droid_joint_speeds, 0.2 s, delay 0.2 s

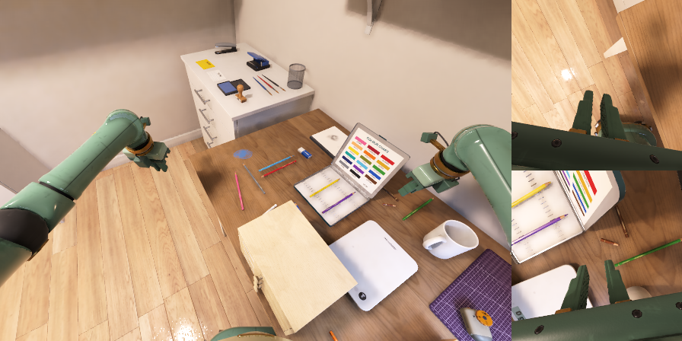R joints 27 45 -7 93 91 -121 30, 479 -436 135, 16 6 -99, 33 -94 0, 23. L joints 52 34 -41 71 78 -100 43, 592 316 102, 20 -3 -98, -13 -99 0, 12. Torso joints 343. Base. Head 0 50. Camera 141 0 625, 64 0 -77, 0 -100 0

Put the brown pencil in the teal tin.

[0.49, -0.21, -0.08, -1.18, -0.52, 0.57, -1.16, 0.79, 0.00, 0.01, 0.00, 0.02, 0.00, 0.00, 0.01, 0.89, 0.000, 0.000, 0.000, 0.00, 0.00, 0.00]
